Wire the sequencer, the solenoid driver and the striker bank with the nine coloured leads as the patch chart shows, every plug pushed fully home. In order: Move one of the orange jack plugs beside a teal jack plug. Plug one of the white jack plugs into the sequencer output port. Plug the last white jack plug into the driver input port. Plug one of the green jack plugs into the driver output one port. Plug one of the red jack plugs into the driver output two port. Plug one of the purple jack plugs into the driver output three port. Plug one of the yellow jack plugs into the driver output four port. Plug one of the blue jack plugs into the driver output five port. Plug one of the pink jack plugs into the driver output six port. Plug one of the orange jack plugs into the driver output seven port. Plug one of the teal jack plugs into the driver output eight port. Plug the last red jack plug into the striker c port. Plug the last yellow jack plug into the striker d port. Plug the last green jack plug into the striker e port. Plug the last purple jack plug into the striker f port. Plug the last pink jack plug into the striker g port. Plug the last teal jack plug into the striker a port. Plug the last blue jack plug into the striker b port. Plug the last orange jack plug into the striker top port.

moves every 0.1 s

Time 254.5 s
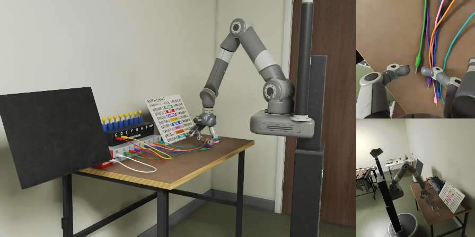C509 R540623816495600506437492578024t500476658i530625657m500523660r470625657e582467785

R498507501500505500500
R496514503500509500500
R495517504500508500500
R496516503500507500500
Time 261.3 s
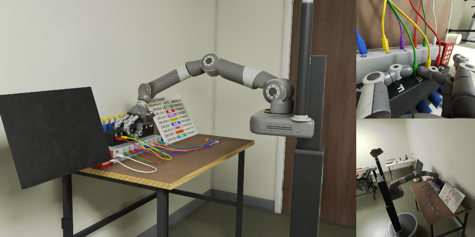C509 R437608782470581450459442430010t500481657i530600675m500514660r470600675e545514791

R501499501t500492501i500507496m500509500r500507496
R504492505t500494500i500514491r500514491
R510483509t500496500i500514491r500519487
R523472510500501500500t500499500i500514490r500517488
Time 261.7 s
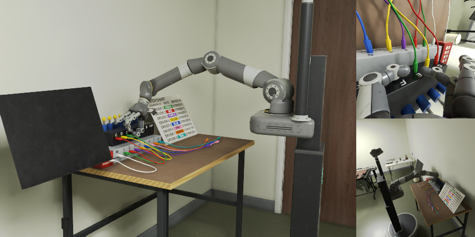C509 R440603784470581450459442430024t500475657i530612667m500522660r470615665e547510792

R534465511499503501500i500513490r500512491
R540465510499507501500i500510492r500507494
R541468509499511501500
R541471507499516502500
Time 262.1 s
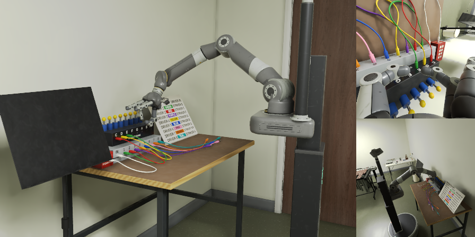C509 R457588789461580454451440437024t500475657i530624658m500522660r470622660e565489796

R543473506500520502500i500501499r500503497
R545473505500522502500i500501499r500504496
R548473505500523503500
R551476506500523503500
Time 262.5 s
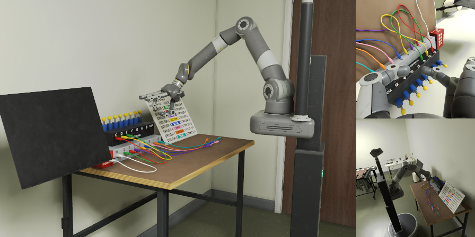C509 R477576792444578472435437457024t500475657i530623659m500522660r470622660e589466789

R553478507500523502500i500502498
R553480508500523501500
R552483508500522501500e536471447
R552487510500522500500r500505496
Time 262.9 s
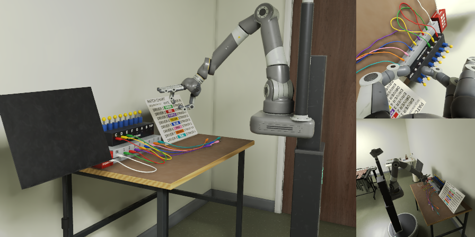C509 R501568796436576494426436482024t500475657i530623659m500522660r470622660e609451769

R552491513500522497500
R549496515500521493500r500503497
R540500516500519490500i500503497
R533504516499516489500
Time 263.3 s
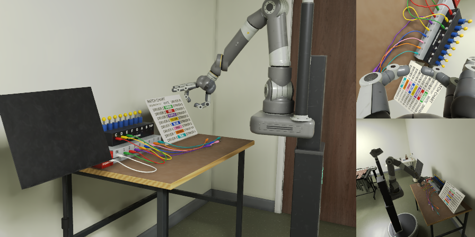C509 R521567803445582513417444507024t500475657i530623659m500522660r470625656e614445744

R529506516498515488500
R526510517496514488500r500499501
R522513517496513489500
R521514519496514490500
